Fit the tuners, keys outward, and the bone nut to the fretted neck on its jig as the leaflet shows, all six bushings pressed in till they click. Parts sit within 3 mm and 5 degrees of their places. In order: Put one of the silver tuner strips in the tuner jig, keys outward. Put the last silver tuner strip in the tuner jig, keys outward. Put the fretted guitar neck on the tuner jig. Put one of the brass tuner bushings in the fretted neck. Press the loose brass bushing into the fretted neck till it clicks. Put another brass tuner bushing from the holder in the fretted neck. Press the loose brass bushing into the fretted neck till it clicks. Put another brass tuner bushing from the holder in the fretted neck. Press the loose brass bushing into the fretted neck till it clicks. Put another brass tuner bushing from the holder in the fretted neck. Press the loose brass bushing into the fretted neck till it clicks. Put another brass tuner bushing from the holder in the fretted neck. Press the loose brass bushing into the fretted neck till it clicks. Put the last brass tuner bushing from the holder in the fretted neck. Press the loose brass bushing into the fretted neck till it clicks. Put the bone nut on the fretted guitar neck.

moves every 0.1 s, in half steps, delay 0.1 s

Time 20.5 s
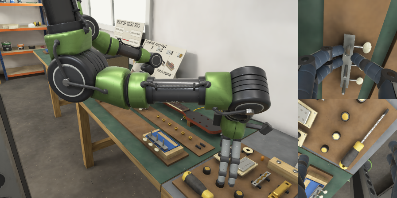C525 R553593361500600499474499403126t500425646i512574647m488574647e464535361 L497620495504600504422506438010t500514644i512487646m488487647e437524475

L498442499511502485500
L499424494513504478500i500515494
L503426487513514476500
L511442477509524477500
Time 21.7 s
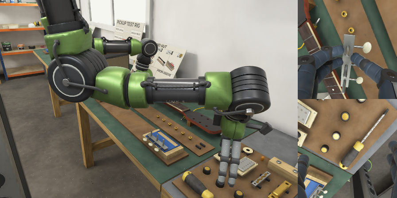C525 R553593361500600499474499403126t500425646i512574647m488574647e464535361 L509602476541590489409542502010t500514644i512487646m488487647e419532464

L525486424502586483500
L521488425503586485500
L517492426503588487500
L515494426505588486500
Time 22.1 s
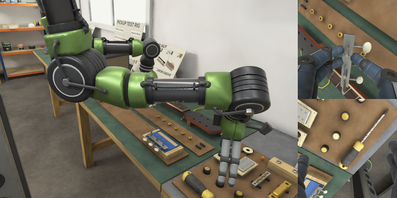C525 R553593361500600499474499403126t500425646i512574647m488574647e464535361 L514600462539586468427550546010t500514644i512487646m488487647e420532461

L511496427507588488500
L508496428508586490500
L506496429510586491500
L504496431510586491500
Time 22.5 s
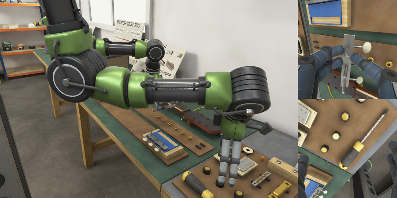C525 R553593361500600499474499403126t500425646i512574647m488574647e464535361 L516599449523586454464551578010t500514644i512487646m488487647e423531459

L503496434513588493500
L503496436515588494500
L502498440517586494500
L503498444518586496500
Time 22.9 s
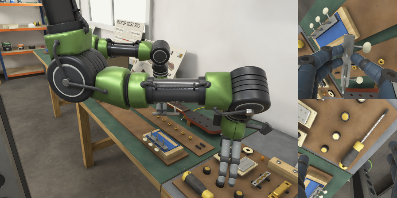C525 R553593361500600499474499403126t500425646i512574647m488574647e464535361 L517599437501589455512545589010t500514644i512487646m488487647e428530455

L504498448519582495500
L505498452522580497500
L504498458520572497500
L504500466518560498500
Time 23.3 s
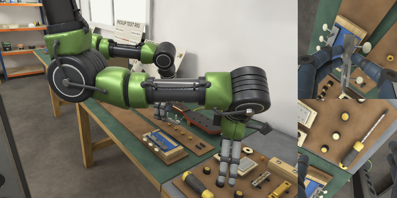C525 R553593361500600499474499403126t500425646i512574647m488574647e464535361 L517599429484594470555534576010t500514644i512487646m488487647e432527450

L502512473514548497500
L501530477512540497500
L501544485508530498500
L498548492t500482492m500517492
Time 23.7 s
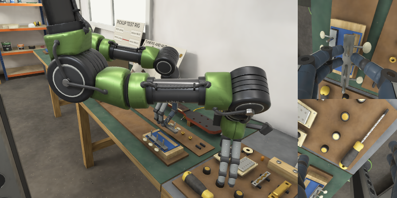C525 R553593361500600499474499403126t500425646i512574647m488574647e464535361 L518603424478596485576527559010t500514644i512487646m488487647e435526446

L497540497
L498524499
L498510500500500498500
hold
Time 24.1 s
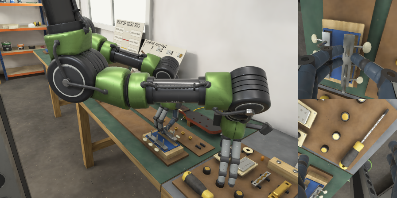C525 R553593361500600500474499403126t500425646i512574647m488574647e464535361 L518610423477596487579527556010t500514644i512487646m488487647e438524444

L496498501
hold
hold
hold
L502506500498500499500
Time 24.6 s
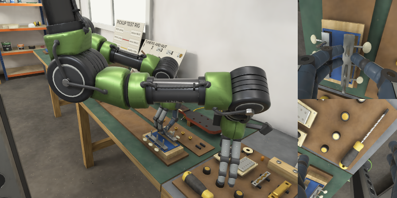C525 R553593361500600500474499403126t500425646i512574647m488574647e464535361 L518610423477596487579526556010t500514644i512487646m488487647e438524444

L503514497495502497500
L503516497
L500512500
L500504500
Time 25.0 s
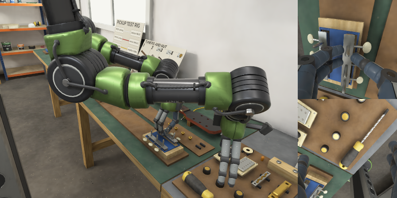C525 R553593361500600500474499403126t500425646i512574647m488574647e464535361 L519612423478596485579526555010t500514644i512487646m488487647e439523444

L500502498
L501502496
L503502495
L503502497498500499500
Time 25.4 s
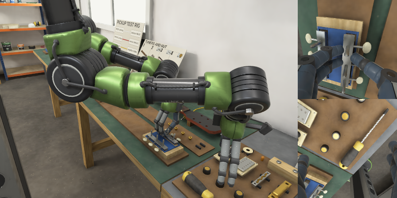C525 R553593361500600500474499403126t500425646i512574647m488574647e464535361 L519612422479596485580526555010t500514644i512486646m488487647e440523444

L500500500495500497500
L499498502497500495500
L499498502501500494500
L498498500507500486500
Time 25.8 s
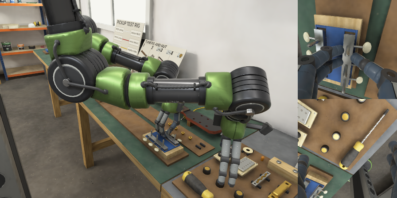C525 R553593361500600500474499403126t500425646i512574647m488574647e464535361 L520613422480596483580526554010t500514644i512486646m488487647e439523444

L495498497512500481500
L495498497510500483500
hold
hold
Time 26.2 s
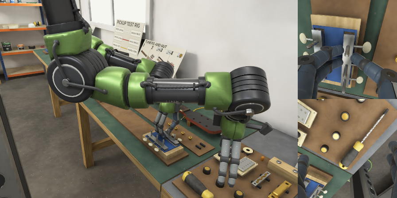C525 R553593361500600500474499403126t500425646i512574647m488574647e464535361 L520613422488599489582516555010t500514644i512486646m488487646e435526444

hold
Lt500487495i500512495m500514494
Lt500496498i500504498m500505498
Lt500501500i500499500m500499500
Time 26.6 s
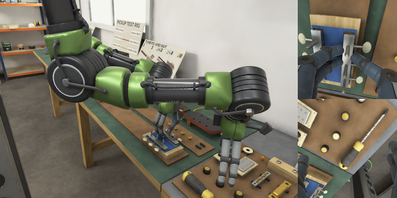C525 R553593361500600500474499403126t500425646i512574647m488574647e464535361 L520613422489599489582515555010t500514644i512486646m488486647e434526444

Lt500502500i500498500m500498500
Lt500503500i500497500m500497500
Lt500503500m500497500
Lt500502500i500498500
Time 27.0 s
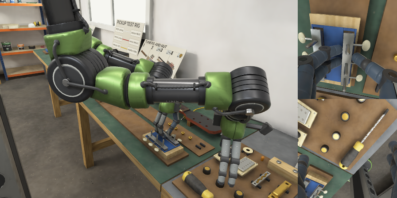C525 R553593361500600500474499403126t500425646i512574647m488574647e464535361 L520613422489599489582515555016t500517645i512483646m488483647e434526444

Lt500500499
Lt500501500i500499500m500498500
Li500499500
L497494503t500502501i500499500
L496476501
L498456500
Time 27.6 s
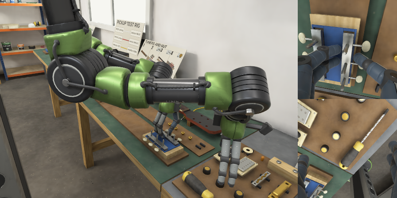C525 R553593361500600500474499403126t500425646i512574647m488574647e464535361 L520613422489599489582515555021t500519645i512481646m488480647e434526444

L498440500t500501501
L498440500
L498458500
L498478500
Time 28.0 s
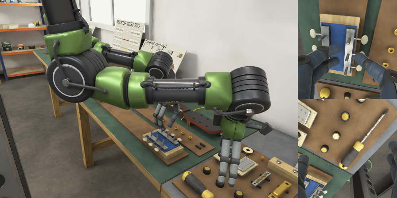C525 R553593361500600500474499403126t500425646i512574647m488574647e464535361 L520603422490599489582515555023t500520646i512481646m488480647e431527445

hold
hold
hold
R488496519500498498500 L500486516t500508500i500492500m500493500
R479496540500494498500 L501474537501500498500t500516500i500483500m500484500
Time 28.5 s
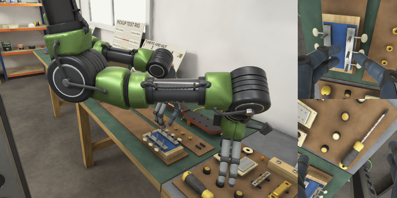C525 R553593361500600500474499403126t500425646i512574647m488574647e464535361 L520602422489599489582515555023t500521646i512481646m488480647e431528445

R468494563500490500500 L503476571503500497500t500521500i500478500m500479500
R461492579500486500500 L504488602505500495500i500484500
R457492588500484500500 L507496624505498495500
R456494593500484500500 L510498635505498495500
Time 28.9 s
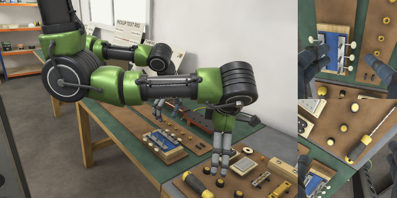C525 R549592370500600499479499402126t500425646i512574647m488574647e459536362 L521598432491599491582513556061t500540646i512461647m488462647e428529449

R456494591502484500500 L509498642507500494500
R455494589502484500500 L510500646507500494500
R455494587502484500500 L509502648506500492500
R453494587500484500500 L509504648506500492500
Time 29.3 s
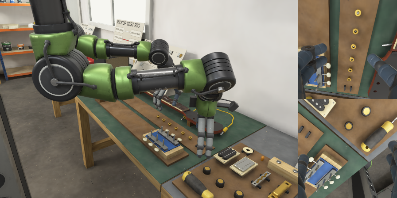C525 R542592386500600499489499401126t500425646i512574647m488574647e453536363 L523599457494600494582509556067t500543646i512459647m488458647e426530456

R453494587500484500500 L509502650506500492500
R453492589502484501500 L510502648507498494500
R455492589502484500500 L510506637507498494500
R459494586502484500500 L510516619507500494500
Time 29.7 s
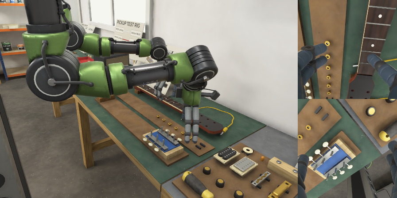C525 R534591401500600499498499400126t500425646i512574647m488574647e450536363 L526599483498600497582504557067t500543646i512459647m488458647e428530462

R464496572502486500500 L505528581
R472496554502490501500 L502536543503500497500
R483498531 L497528515
hold
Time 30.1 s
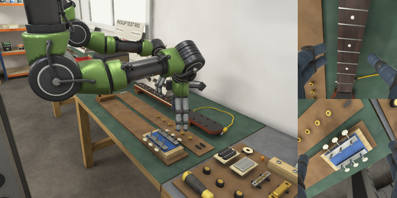C525 R528590415500600499507499400126t500425646i512574647m488574647e450536362 L527604499500600499582501557067t500543646i512459647m488458647e431528468

hold
hold
hold
R498498500
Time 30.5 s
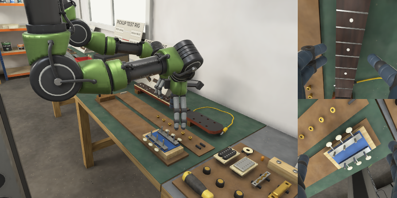C525 R527590416500600500508500400126t500425646i512574647m488574647e450536363 L527606500500600500582500557067t500543646i512459647m488458647e432527468

hold
R499498502
R498498500
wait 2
L501518494
L504536491
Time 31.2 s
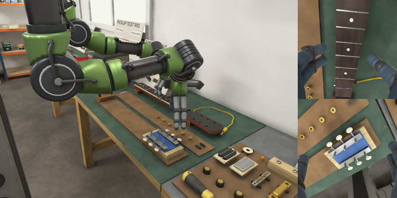C525 R527590417500600500508500400126t500425646i512574647m488574647e450536363 L527606500500600500582500557067t500543646i512459647m488458647e432527468

L505548488
L504546491
L501532494
hold
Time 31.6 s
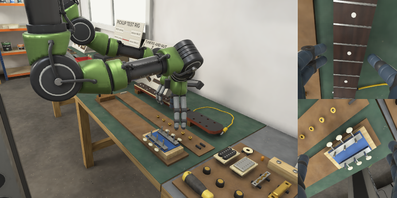C525 R527590417500600500508500400126t500425646i512574647m488574647e450536363 L528614498500600500582500557067t500543646i512459647m488458647e435526468

hold
hold
Lt500496500i500504500m500504500
Li500505500m500505500
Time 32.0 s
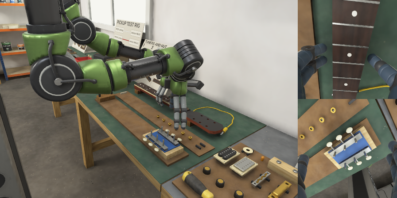C525 R527590417500600500508500400126t500425646i512574647m488574647e450536363 L528615498500600500582500557067t500543646i512459647m488458647e436525468

Lt500495500i500505500
Lt500495500i500505500m500505500
Lt500495500i500505500m500505500
Lt500495500i500505500m500505500
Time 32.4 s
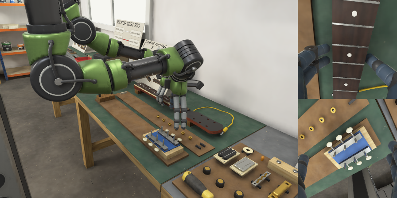C525 R527590417500600500508500400126t500425646i512574647m488574647e450536363 L528615498500600500582500557055t500537646i512464647m488464647e436525468

Lt500495500i500505500m500505500
Lt500494500i500505500m500506500
Lt500494500i500505500m500506500
Lt500500499i500505500m500506500
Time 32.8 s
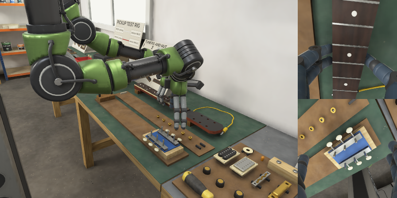C525 R527590417500600500508500400126t500425646i512574647m488574647e450536363 L528615498500600500582500557045t500532646i512470647m488470647e436525468

Li500505500m500502500
Lt500488497i500507498m500508498
Lt500477493i500513496m500514495
Lt500469489i500519494m500520493
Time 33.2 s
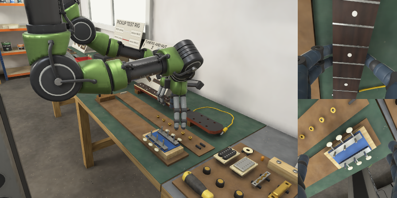C525 R527590417500600500508500400126t500425646i512574647m488574647e450536363 L528615498500600500582500557041t500531645i512473647m488473647e436525468

L498494500m500520493
L498478500t500473490i500520493m500521493
L498458500
L498440500
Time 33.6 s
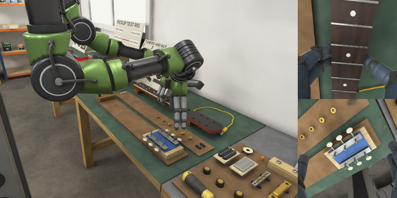C525 R527590417500600500508500400126t500425646i512574647m488574647e450536363 L528614498500600500582500557039t500529645i512472646m488473646e436525468

L493432497
L476430485
L456440469
L431460453
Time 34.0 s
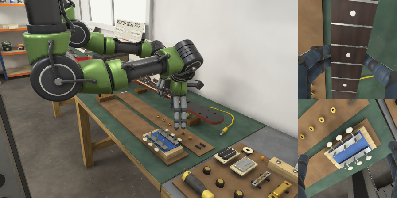C525 R527590417500600500508500400126t500425646i512574647m488574647e450536363 L526603497500600500582500557039t500529645i512472646m488473646e431528467

L414480440
L403492437
L398496436
L398496434
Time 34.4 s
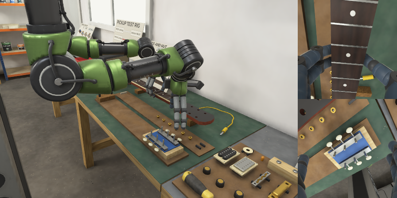C525 R527590417500600500508500400126t500425646i512574647m488574647e450536363 L512600487501600500582499557039t500529645i512472646m488473646e414534462

L397498432
L399498431
L402500433
L412500441
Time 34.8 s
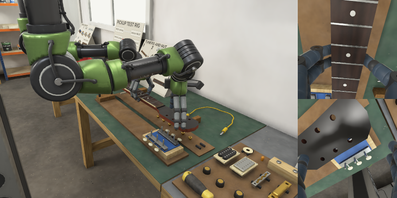C525 R527590417500600500508500400126t500425646i512574647m488574647e450536363 L494600475501600500582499557039t500529645i512472646m488473646e395536458

L422502449
L444508464
L465516475
L483514490
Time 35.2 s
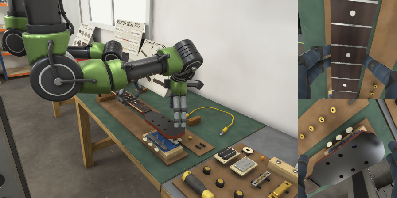C525 R527590417500600500508500400126t500425646i512574647m488574647e450536363 L481601467500600500582500557039t500529645i512472646m488473646e382535458

hold
hold
L498498499
hold
hold
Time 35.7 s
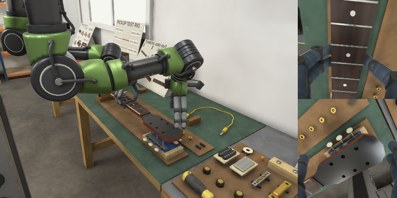C525 R527590417500600500508500400126t500425646i512574647m488574647e450536363 L480603466500600500582500557039t500529645i512472646m488473646e380535458

L503496493500500502500
L506498490499500504500
hold
L503498495
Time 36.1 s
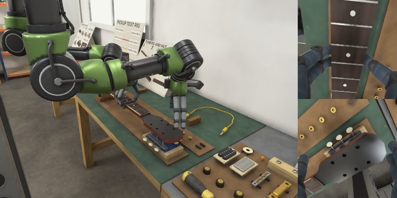C525 R527590417500600500508500400126t500425646i512574647m488574647e450536363 L481603465499600500582501557039t500529645i512472646m488473646e381535458

hold
hold
hold
L499502502
